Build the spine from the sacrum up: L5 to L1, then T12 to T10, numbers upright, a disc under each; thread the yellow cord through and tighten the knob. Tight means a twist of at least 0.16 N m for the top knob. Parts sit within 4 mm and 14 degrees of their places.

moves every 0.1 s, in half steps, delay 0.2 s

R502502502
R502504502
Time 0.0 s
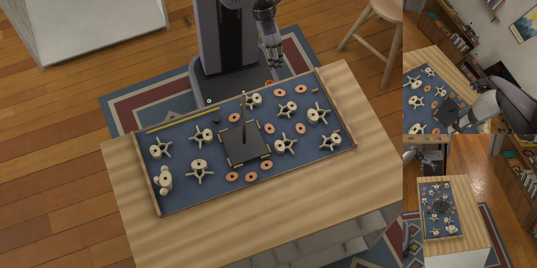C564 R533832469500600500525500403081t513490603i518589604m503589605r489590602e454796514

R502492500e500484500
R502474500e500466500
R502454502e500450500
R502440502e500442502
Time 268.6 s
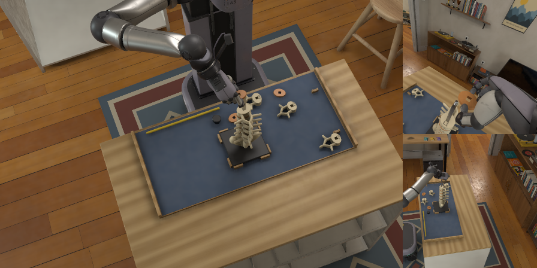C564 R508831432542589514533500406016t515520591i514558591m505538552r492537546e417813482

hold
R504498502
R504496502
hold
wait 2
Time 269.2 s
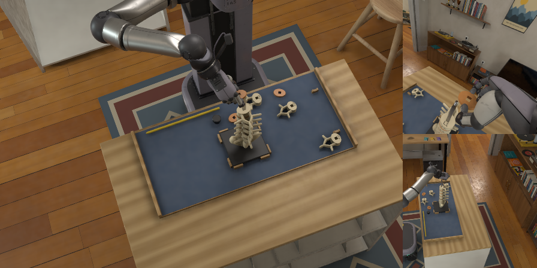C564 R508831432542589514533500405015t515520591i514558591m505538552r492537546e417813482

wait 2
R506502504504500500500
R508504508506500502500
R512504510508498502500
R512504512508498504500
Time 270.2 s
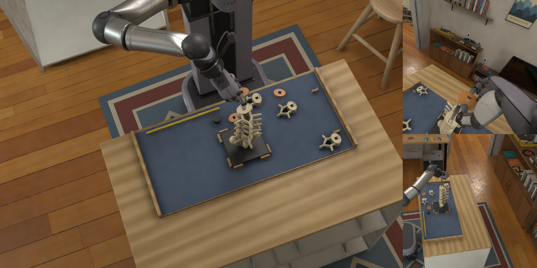C564 R509831434540589519533505406015t515520591i514558591m505538552r492537546e418812481

R508506510506500502500
R506510506
R504514502
R502516502
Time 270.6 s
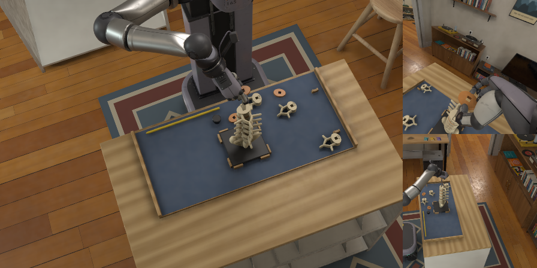C564 R511831436539589523534510406015t515520591i514558591m505538552r492537546e419811480

R502518502
R502514502
hold
hold
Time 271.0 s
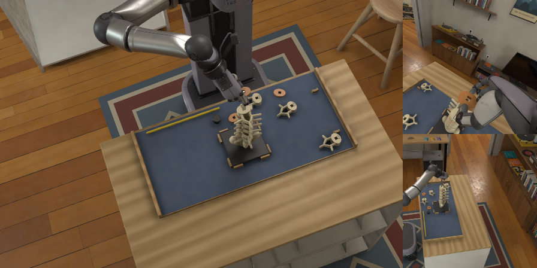C564 R511833436539589524534510406015t515520591i514558591m505538552r492537546e419811480

hold
R502514502
R502526502
R502540502
R500552502t499509496r500499501
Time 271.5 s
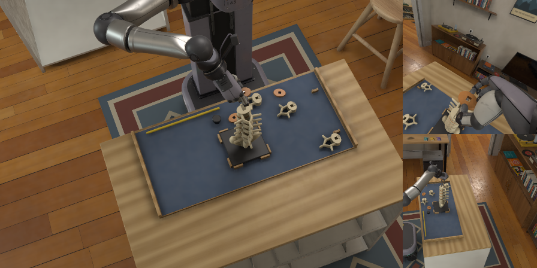C564 R511834436539589524534510406015t515520591i514558591m505538552r492537546e419812480

R500570500t499510496i502492497
R500584500t499509496i501492497
R500584498t499511495i501490496
R500576498t500513494i502488495
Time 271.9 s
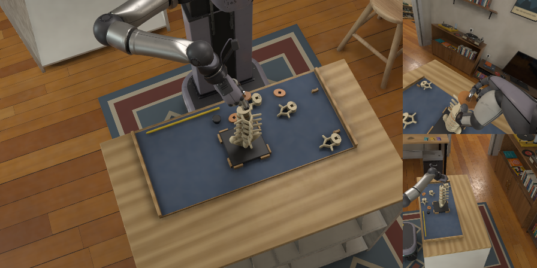C564 R511842436539589524534510406016t515520591i514558591m505538552r492536547e418814480

R500560498t500515493i502486494
R500548500t500517492i503485493
R500532500t501519491i503483492
R500524498t501520490i504482491
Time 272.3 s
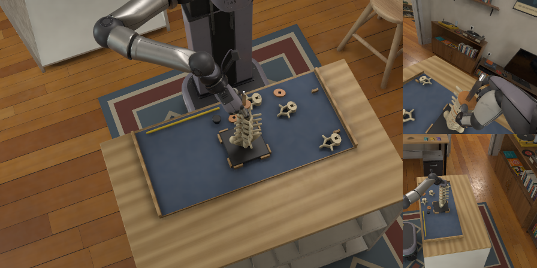C564 R511853436539589524534510406015t515520591i514558591m505538552r492536547e418817480

hold
Ri501483491
hold
Rt501519491i494484491
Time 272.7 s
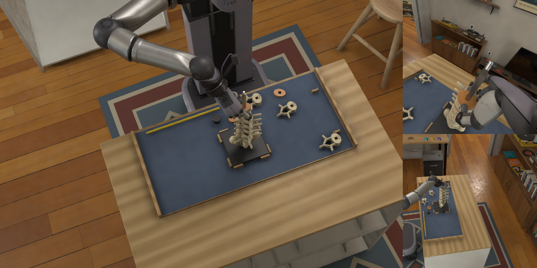C564 R510858436539589524534510406015t516520591i524557592m505538552r492536547e417818480

hold
Rt503518491i503484492
R500502500
hold
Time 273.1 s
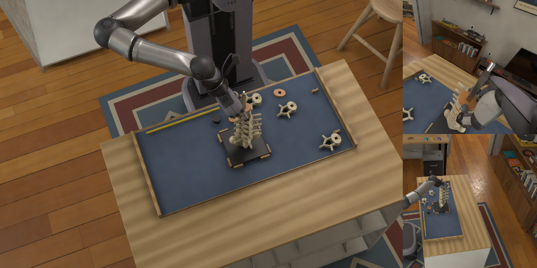C564 R511857436539589523534510407015t514520591i514558591m505538552r492536547e417818480

hold
hold
R502502500500500500500
hold
hold
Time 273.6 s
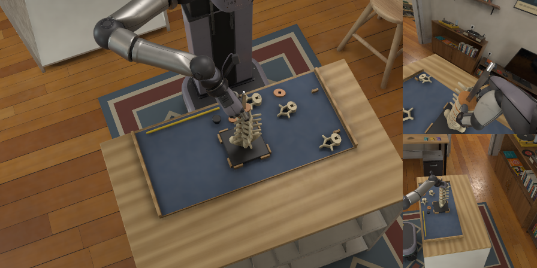C564 R511857436539589523534510407015t514520591i514558591m505538552r492536547e417818480

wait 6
Rt501510496i501491497
R500506500t500501500i500499500
R500508498t500499500i500501500
Rt499497500i499503500
Rt499496500i500504500
